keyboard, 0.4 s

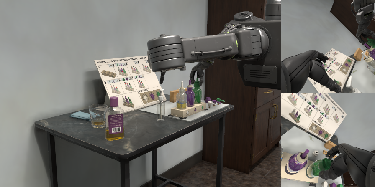R 284 247 1459, -1 100 0, -49 0 87, 43, tips 12 11 105, 20 67 106, 6 67 106, -8 34 55, -18 33 50. L 84 176 1283, -7 77 64, 9 64 -76, 80, tips 13 7 104, 18 -86 105, 3 -85 106, -11 -86 103, -24 -86 87. Base. Camera 397, 0 20 98, 100 1 0

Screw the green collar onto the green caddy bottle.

R> x11 thumb 0 6 0 index 0 -5 0 middle 0 -6 0 L> x1
